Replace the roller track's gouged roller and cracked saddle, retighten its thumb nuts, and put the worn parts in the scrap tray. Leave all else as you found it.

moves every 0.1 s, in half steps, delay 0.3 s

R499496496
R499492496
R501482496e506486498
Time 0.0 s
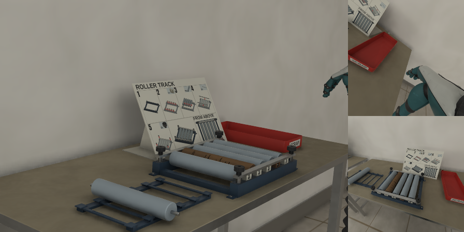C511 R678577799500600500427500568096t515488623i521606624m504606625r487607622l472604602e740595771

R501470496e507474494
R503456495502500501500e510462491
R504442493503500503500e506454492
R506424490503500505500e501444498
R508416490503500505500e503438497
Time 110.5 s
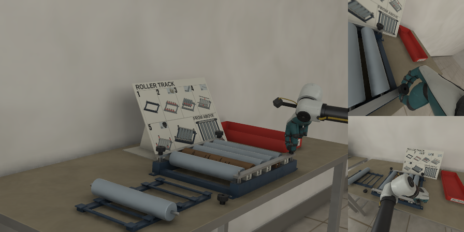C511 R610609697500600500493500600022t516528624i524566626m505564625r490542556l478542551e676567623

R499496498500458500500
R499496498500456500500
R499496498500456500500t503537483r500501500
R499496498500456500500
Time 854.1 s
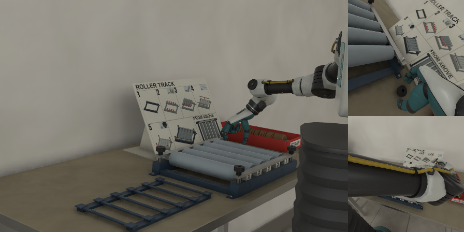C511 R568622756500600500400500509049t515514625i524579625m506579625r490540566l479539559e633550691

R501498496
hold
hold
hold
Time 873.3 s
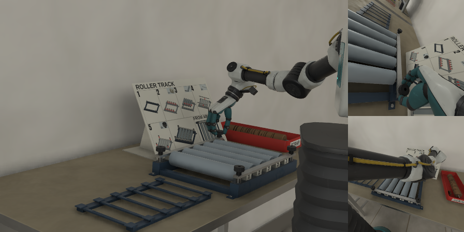C511 R549609744500600500409500458027t515523625i524566626m506565626r490541566l479539559e610549689

Rt505541481i497479492m499482491
Rt506541482i497478492m499481491r500500497l501501497
Rr500500497
Rl500500498
Rr500500497l500500498
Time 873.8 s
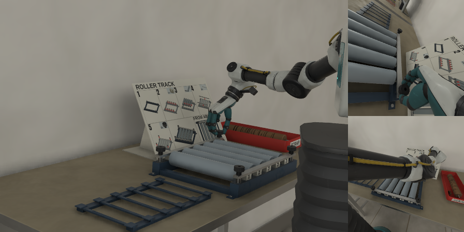C511 R550609744500600500409500458023t515527624i524565625m506564625r490540563l479539557e610549689

hold
R502494493
R502494493501502502500t505540481r500501498l500501498
R503494495501512502500
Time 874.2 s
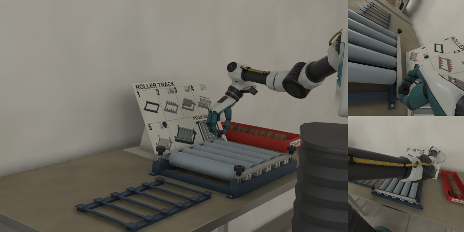C511 R550609744500600500409500458022t515527624i524565625m505564625r490540559l479540553e610549689

R503494495500526500500
R503494495502542499500r499501499l500501499
R503494495502554499500
R503494495500562500500
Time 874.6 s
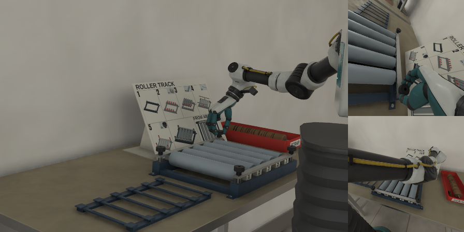C511 R550609744500600500407500462022t515527624i524565625m505564625r491541557l479541551e613550689

R503494495498566501500r500501499
R501496496500566500500
R501496496501564502500
R501494496502564501500
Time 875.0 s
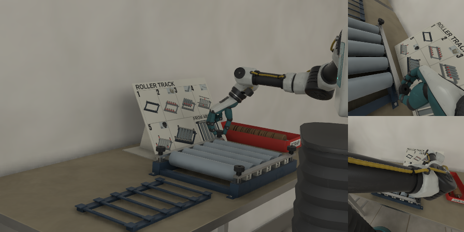C511 R550609744501600500400501497022t514527624i524565625m505564625r490542556l478542551e628551691

R501494496500566500500
R501496496500566500500
R501496496500566500500
R501494496502566499500
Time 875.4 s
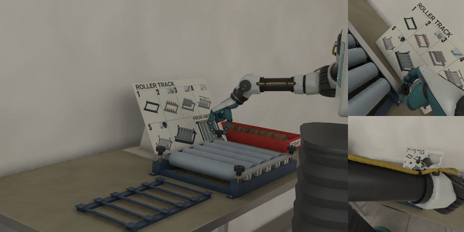C511 R550609744500600500408500538022t514528624i524565625m505565625r490543556l478542551e639549691

R501496496501566498500
R501496496501566498500
R501496496499566498500t508538482i496478491m500479490
R501496496500566500500
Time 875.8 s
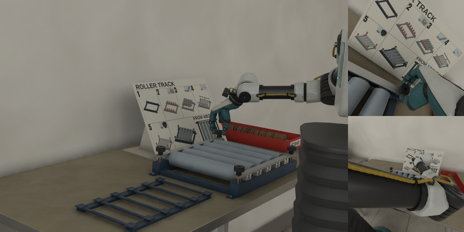C511 R550609744499600500432500573022t513528624i524565625m505565625r490543556l478542551e639555688

R501496496500566500500
R500496494499566498500
R500496494499566498500
R498496494499566498500
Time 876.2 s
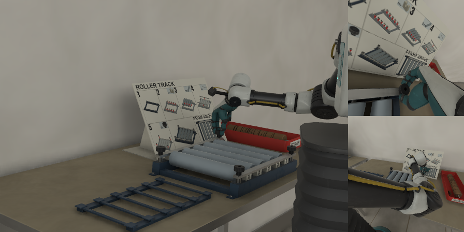C511 R550609744499600500468500595022t515528624i524565625m507565625r490543556l478542551e631565682

R498496494499566498500
R499496496499564498500
R499494496499564498500
R499494496499566498500
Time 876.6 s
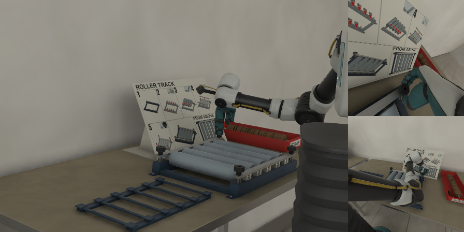C511 R550609744499600500511500599022t516528624i524565626m507565625r490543556l478542551e618571675

R499496496499566498500
R499496496499566498500
R499494496499564498500
R498494494498554499500
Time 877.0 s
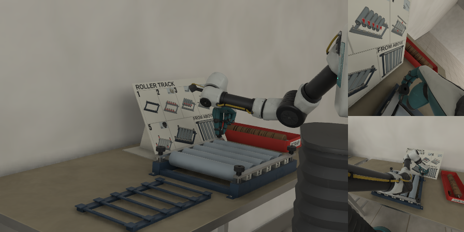C511 R550609744499600500551500586022t516527624i524565625m507564625r490543556l478542551e602571670

R498494494499540498500
R500494494500522500500
hold
hold
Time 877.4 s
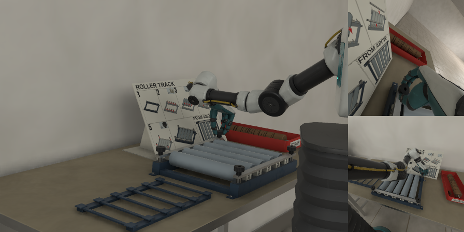C511 R550609744500600500579500561022t516527624i524565625m507564625r490543556l478542551e587562669

hold
Rt502521494i498488497m499490496
Rt499500500i500499500m500499500
Rt500498500i500502500m500502500
R501496496t500496500i500504500m501504500
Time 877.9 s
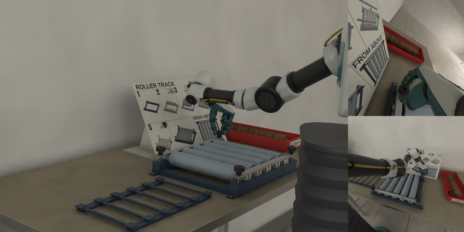C511 R550609744500600501583500556022t516527624i524565625m507564625r490543556l478542551e584559669

Rt500491499i499509499m500510499r500499502l500499501
Rt499489500i499513499m500513499r500497503l500498505
Rt499493500i499509500m499510500r500498506l500499504
Ri500503500m500503500r500499504l501498504
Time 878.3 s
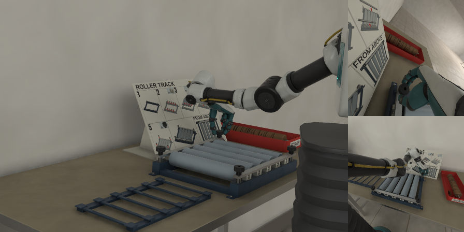C511 R550609744500600500583500556030t516524624i525569626m507569625r490543556l478542551e584559669

Rr500500503l501499504
Ri500498500r500500502l501499504
R501496498500492500500r500500502
R501496498500478500500r500500502
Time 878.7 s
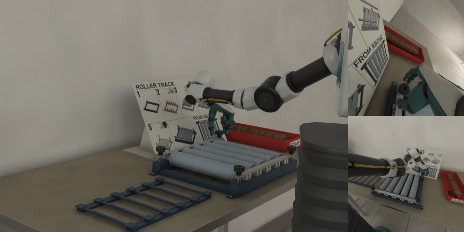C511 R550609744500600500583500556049t515515624i524579625m507579625r490540561l479539556e584559669

R504496499500458500500t500501500r500500502l500500501
R503494497500438500500r500500502
R503494497500424500500
R501496496500418500500
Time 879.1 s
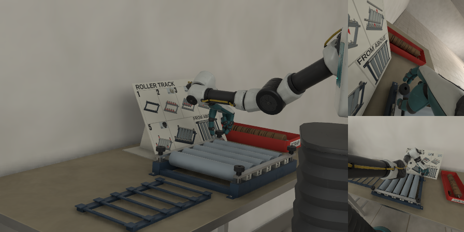C511 R549609744500600500578500563047t515515624i524578625m507578625r490540564l479539559e585561669

R501496498500418500500
R501496498501418502500
R502496499501418502500
R503496497500418500500
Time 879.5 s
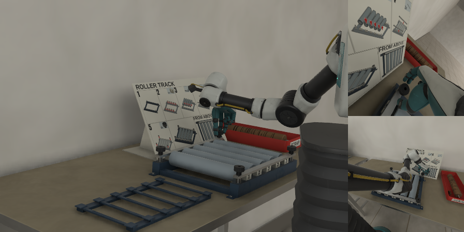C511 R550609744501600500538500592047t515516624i524578625m507578625r490540566l479539560e602570670

R501494498498420501500
R501494498498418501500
R499496498499418502500
R499496498499418502500
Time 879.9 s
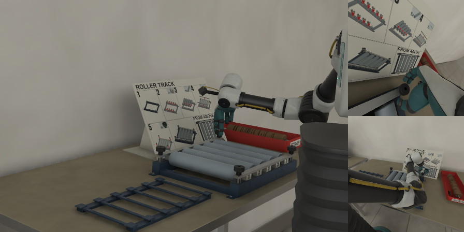C511 R550609744501600500485500599047t515516624i524578625m507578625r490540566l479539560e621571676

R500496500499420502500
R500494500499420502500
R501496502501422502500
R501494502501426502500
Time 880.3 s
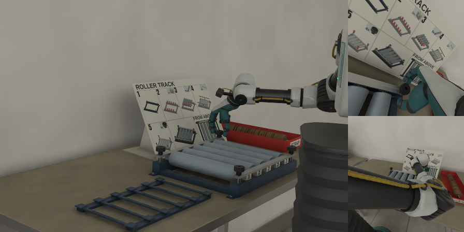C511 R550609743501600500436501577047t515516624i524578625m507578625r490540566l479539560e636560685

R502496501500430500500
R502494501500430500500
R502496499500430500500
R499496498498430501500
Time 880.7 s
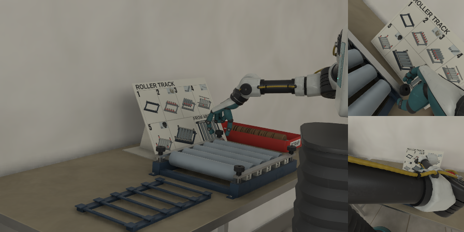C511 R550609744500600500407500536047t515516624i524578625m507578625r490540566l479539560e639550691

R499496496498428501500
R498494494500432500500
R498496494500444500500
R500496492500460500500
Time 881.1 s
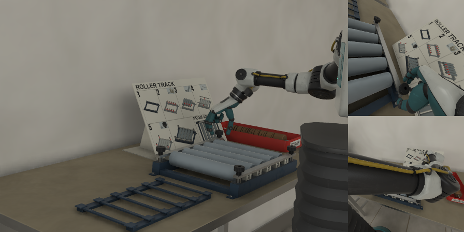C511 R550609744500600500400500492047t515516624i524578625m507578625r490540566l479539560e630550691

hold
hold
R505494497502500499500
hold
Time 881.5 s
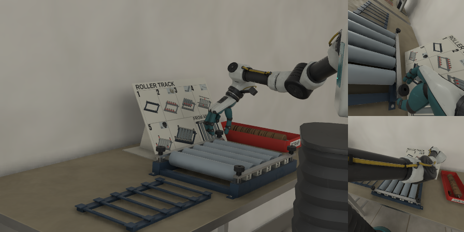C511 R549609744500600499409499459047t515516624i524578625m507578625r490540566l479539560e612550689

Rt500505500i500495500m499496500
R503496495
Ri500495500m500496500
Rt500504500i500495500m500496500
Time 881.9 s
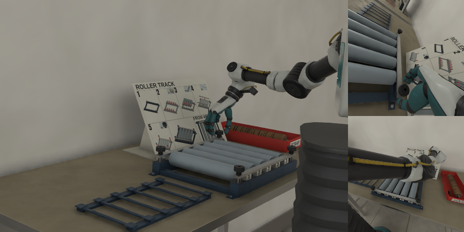C511 R549609744500600500409500458046t515516624i524577625m507578625r490540566l479539560e610549689

Ri500495500m500496500
Rt500503500i500495500m500496500
Rt499504500i500495500m500496500
Ri500495500m500496500
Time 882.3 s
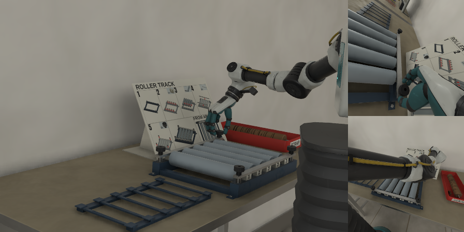C511 R549609744500600500409500458034t515522624i524570625m506572625r490540566l479539560e610549689

Rt500499500i500499500m500496500
Rm500496501
Rm500496501
Rt500502500i500498500m500500499
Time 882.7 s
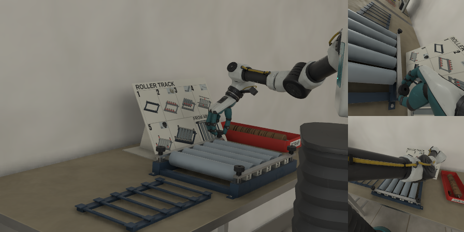C511 R549609744500600500409500458028t515524625i524566626m506567625r490540566l479539560e610549689

Rt501518496i499491497m500494496r500500499l500500499
Rt502530491i498485495m499488494r500500497l501500497
Rt502526492m499489496
Rt503528490i498484495m499487495r500500497l501501497
R503494495500506500500r500500497l500500497
R503494495500518500500
R503494497500534500500r500500497l500500498
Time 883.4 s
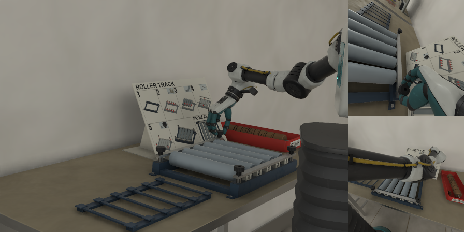C511 R550609744500600500409500458024t514526624i524565625m506565624r490540563l479539557e610549689

R503494497502550499500
R503494495502560499500t504527490r500501497l500501498
R503494495500564500500t505531488i496482493m500486494
R503496495501566502500t506534486i496480492m500484493l500501498
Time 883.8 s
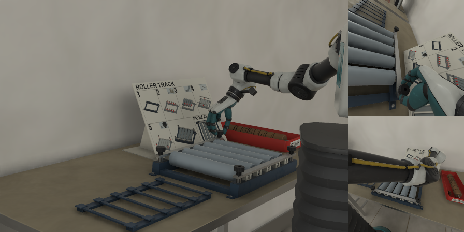C511 R550609744500600500405500468023t514526624i525565625m505564624r490540560l479539554e617551690

R503494495501566502500t507538483i496478491m500482492r499501499l500501499
R500494494501564502500
R501494496500564500500r500501499l500501499
R501494496500566500500r500502499
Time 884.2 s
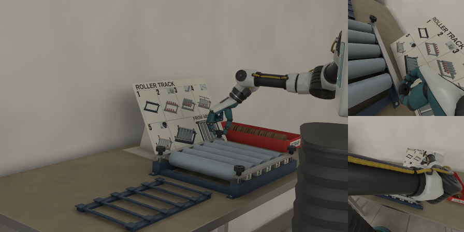C511 R550609744501600500400501508023t514527624i523565625m505564624r490541557l479540552e633550691

R501496496502566499500
R501496496502566499500
R501494496500566500500
R501496496500566500500
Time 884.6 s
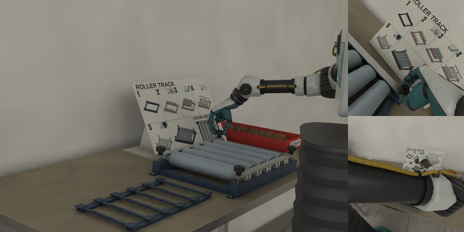C511 R550609744500600499412500548022t514527624i523565625m504564624r490542556l478541551e640550690

R501496496500566500500
R500496494499566498500
R500496494499566498500
R500496494499564498500
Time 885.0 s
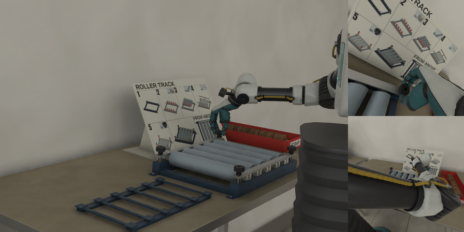C511 R550609744499600500440500580022t514527624i523565625m504564625r490543556l478542551e637559686

R500496494501566498500
R501496496499566498500
R501496496499566498500
R499496496499566498500
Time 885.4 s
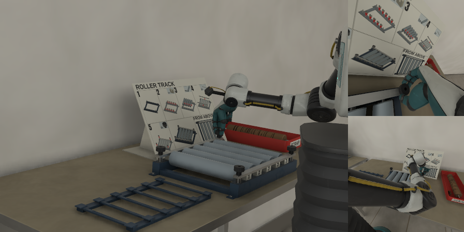C511 R550609744499600500478500598022t514528624i523566625m504564625r490543556l478542551e627568679

R499496496499566498500
R499496496499566498500
R499496496499566498500
R499496496499564498500
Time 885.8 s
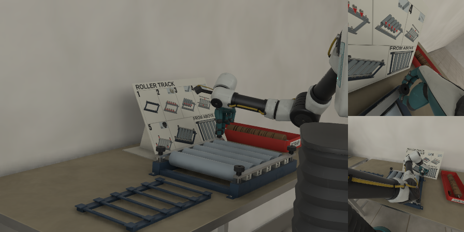C511 R550609744499600500521500598022t515528624i523566625m504564624r490543556l478542551e612572673

R499496496500564500500t505537484i497476491m501484493
R501496496500560500500
R501496496499548498500
R500494494499530498500
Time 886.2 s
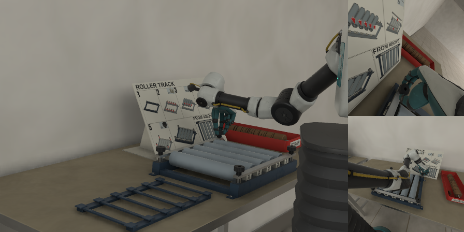C511 R550609744500600500559500580022t515527624i523566625m504564624r490543556l478542551e596568669

R500494494499516498500
hold
Rt504530488i499479492m502487494
Rt503525491i500481494m502489496
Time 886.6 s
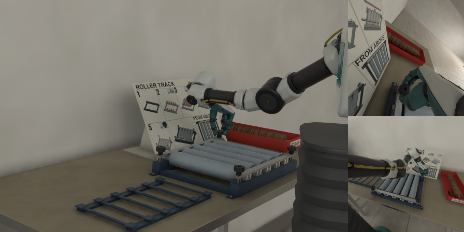C511 R550609744500600500582500558022t514527624i522566625m504564625r490543556l478542551e584559669

hold
Rt503530489i497480493m500487495
Rt501516496i497490497m500493498
Rt501500500i499500500m499500500
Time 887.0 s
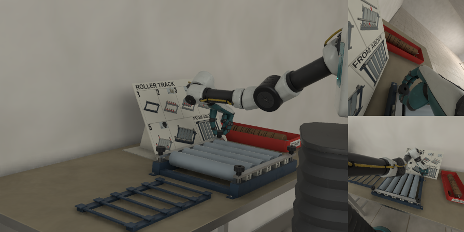C511 R550609744501600500583499555023t515527624i524566626m506564625r490543556l478542551e583558669

Rt501498500i500502500m500502500
Rt501496500i500504500m500504500
Rt501491500i499510500m501510500r500499502l500499501
R501496498t500490500i499512499m501513499r500497503l501498505
